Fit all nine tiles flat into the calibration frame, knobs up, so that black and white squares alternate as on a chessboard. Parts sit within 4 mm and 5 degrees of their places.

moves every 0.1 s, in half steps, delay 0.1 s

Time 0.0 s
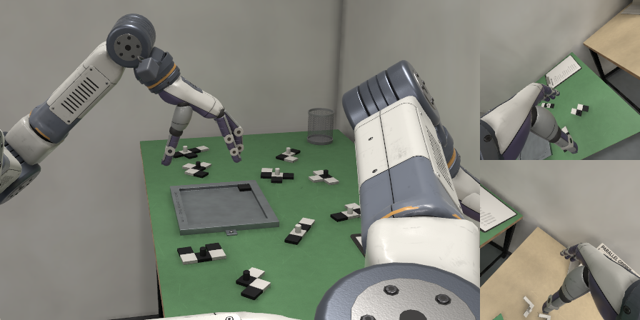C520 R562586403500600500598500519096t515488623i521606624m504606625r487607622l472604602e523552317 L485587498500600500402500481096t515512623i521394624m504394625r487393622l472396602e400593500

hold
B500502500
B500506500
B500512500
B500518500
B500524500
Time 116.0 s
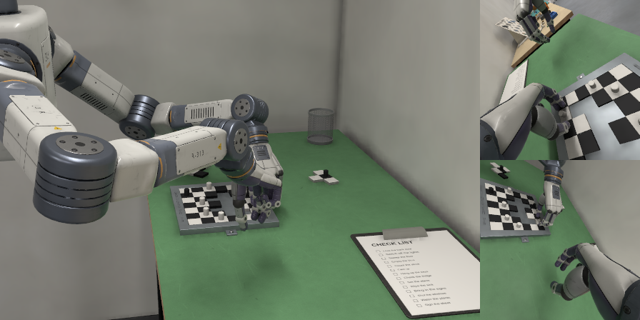C520 R506629526500600500560500580030t515524624i524570625m506569625r490540566l479539560e448572437 L511647585500600502470498595030t515475624i523431625m506430625r490459565l478461560e436614645

Lr500501501
hold
Lr500501501
hold
L499494501
L499486501
L501474501
L505468506500498500500
L516466518500490500500
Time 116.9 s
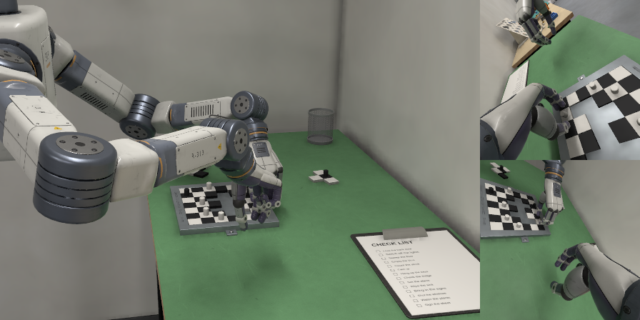C520 R506629526500600500560500580030t515524624i524570625m506569625r490540566l479539560e448572437 L511644585500600502470498595030t515475624i523431625m506430625r490460566l479461560e437612646

L528470534500480500500
L539478546500470500500
L544486555499466499500
L545494556500466500500
L547498558500464500500
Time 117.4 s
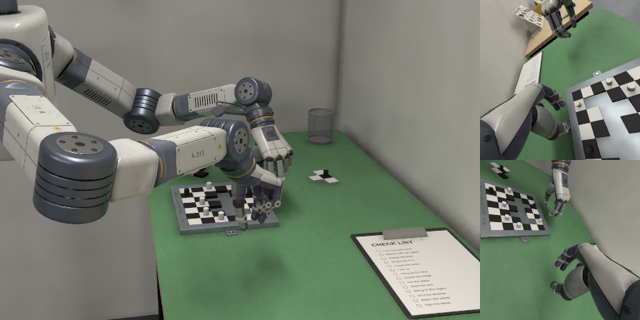C520 R506629526500600500560500580030t515524624i524570625m506569625r490540566l479539560e448572437 L519638595500600501451499587030t515475624i523431625m506430625r490460566l479461560e438609649

L547502558500464500500
L547500558499464499500
L545498556500466497500
L548500556501466499500
L547500558501464499500
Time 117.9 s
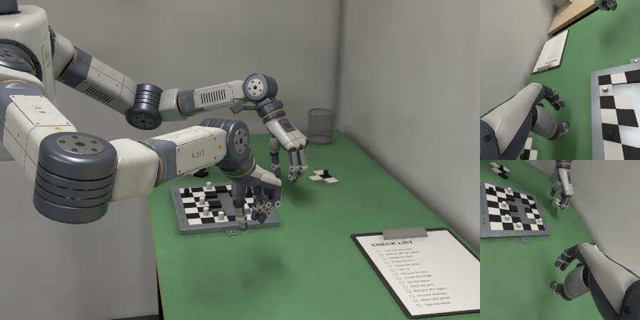C520 R506629526500600500560500580030t515524624i524570625m506569625r490540566l479539560e448572437 L531638609500600501427499568030t515475624i523431625m506430625r490460566l479461560e439606650

L548498556500464500500
L545500556500464500500
L545502556501466499500
L545500556500464497500
L545500556500464497500
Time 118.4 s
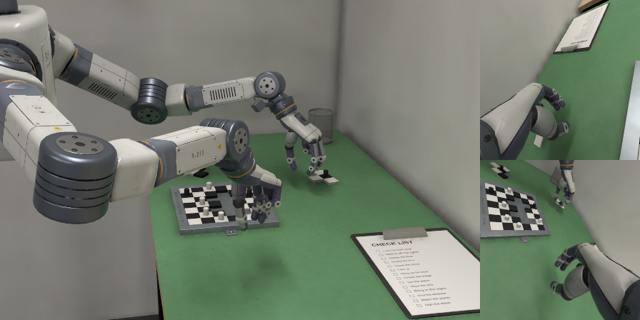C520 R506629526500600500560500580030t515524624i524570625m506569625r490540566l479539560e448572437 L541638622499600501411499545030t515476624i523431625m506430625r490460566l479461560e442603650

L545502556500464500500
L545504556500466500500
L544508555501466499500
L541514552501468499500
L532518539501476499500
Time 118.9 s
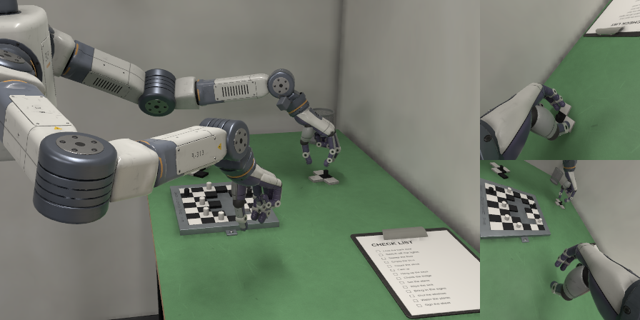C520 R506629526500600500560500580030t515524624i524570625m506569625r490540566l479539560e448572437 L554639638499600500401499513030t515476624i523431625m506430625r490460566l479461560e449595645

L523520525501484499500
L511518512501492499500
L504514504
hold
hold
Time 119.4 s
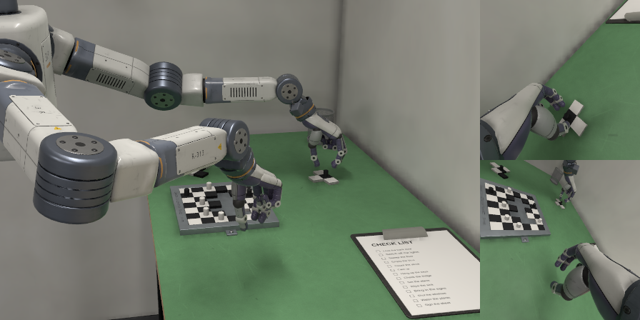C520 R506629526500600500560500580030t515524624i524570625m506569625r490540566l479539560e448572437 L558643642500600500400500503030t515476624i523431625m506430625r490460566l479461560e452592642

hold
hold
hold
L500506500
L501512501
L500518500
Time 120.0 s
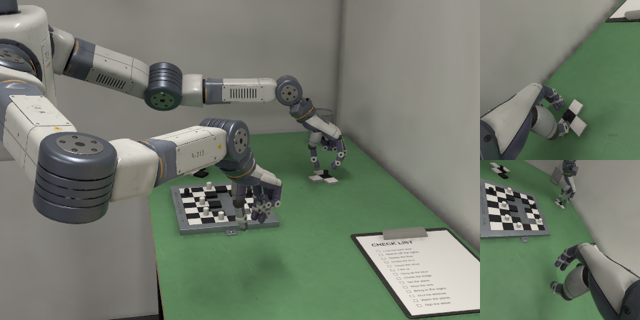C520 R506629526500600500560500580030t515524624i524570625m506569625r490540566l479539560e448572437 L558644642500600500400500503030t515476624i523431625m506430625r490460566l479461560e452592642

L500520500
L500520500
L501516501
L500510500
L500504500
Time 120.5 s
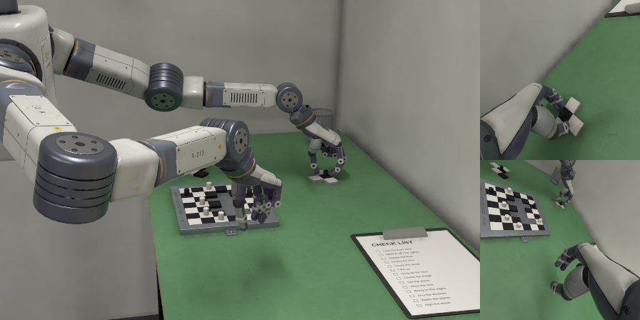C520 R506629526500600500560500580030t515524624i524570625m506569625r490540566l479539560e448572437 L558649642500600500400500503030t515476624i523431625m506430625r490460566l479461560e453592640

hold
hold
hold
Lt500488500i500511500m500512500
hold
Lt500494500i500506500m500505500
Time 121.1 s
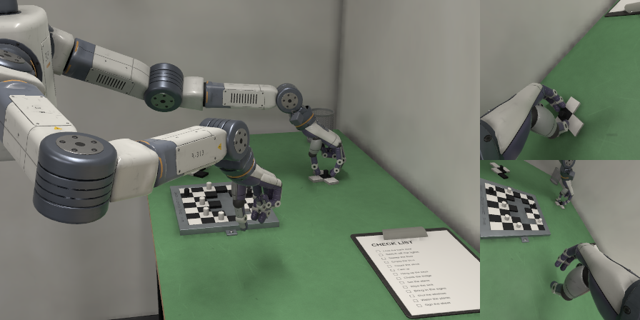C520 R506629526500600500560500580030t515524624i524570625m506569625r490540566l479539560e448572437 L558649642500600500400500503018t515470625i524436626m506437626r490460566l479461560e453592640

Lt501494498i500502499m500502498r500500499l500500499
Lt500498500i500503500m500503500r500500501l501500500
Lt500497499i500502500m500503500r500500499
Lt500495498i499503499m500504499r500500497l500500498
Lt501494498l500500497
